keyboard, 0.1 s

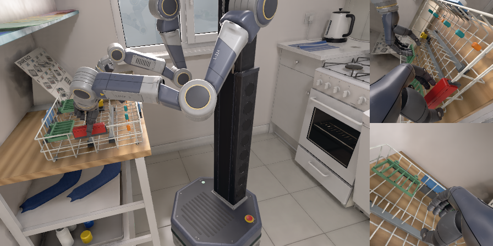R -425 378 874, -16 99 -5, -95 -17 -27, 36, tips 15 21 124, 21 72 125, 4 72 125, -12 73 122, -27 75 110. L -355 390 678, -31 95 -4, 26 4 -96, 47, tips 15 -16 125, 24 -78 125, 6 -78 125, -10 -41 65, -21 -39 59. Base. Camera 1328, -3 50 87, 100 6 0

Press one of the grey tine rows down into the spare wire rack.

L> r1 x1
